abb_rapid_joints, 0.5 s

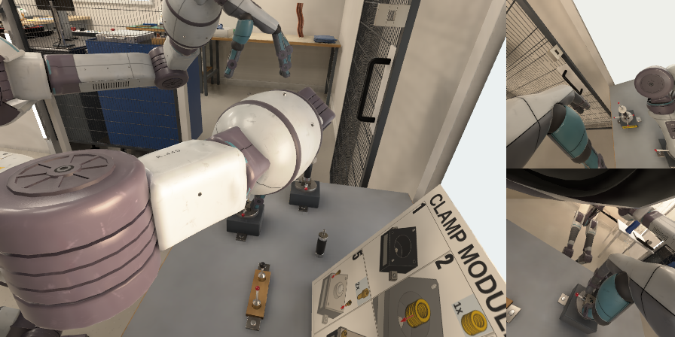R joints -49 141 83 85 130 -98 -107, 710 -159 72, 0 0 -100, -90 43 0, 21, tips 22 36 153, 30 77 154, 6 78 154. L joints 121 21 -48 100 52 -115 56, 774 14 335, 0 0 -100, -100 0 0, 119, tips 21 14 152, 30 -130 154, 6 -130 154. Torso joints 283. Base. Camera 582 -694 496, 22 83 -52, 97 -24 3
T_ROB_R: MoveAbsJ [-48.8,141.2,82.6,85.2,129.8,-97.8,-106.9], vmax, fine, tool0;
T_ROB_R: g_MoveTo 21.0;
T_ROB_R: Set_thumb [21.6,36.2,153.5];
T_ROB_R: Set_index [30.2,77.0,154.3];
T_ROB_R: Set_middle [5.6,78.3,154.2];
T_ROB_L: MoveAbsJ [120.6,20.9,-48.2,100.3,51.6,-115.0,55.7], vmax, fine, tool0;
T_ROB_L: g_MoveTo 119.0;
T_ROB_L: Set_thumb [21.4,13.5,151.9];
T_ROB_L: Set_index [29.9,-129.6,153.6];
T_ROB_L: Set_middle [5.8,-130.1,154.5];
Set_torso [283.1];
Set_base [0.0,0.0,0.0];

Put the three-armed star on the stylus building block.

T_ROB_R: MoveAbsJ [-48.9,141.3,82.5,85.2,129.7,-97.7,-106.9], vmax, fine, tool0;
T_ROB_R: g_MoveTo 26.6;
T_ROB_R: Set_thumb [21.5,33.0,153.7];
T_ROB_R: Set_index [30.4,80.4,154.6];
T_ROB_R: Set_middle [5.5,81.5,154.2];
Set_base [0.0,0.2,0.0];
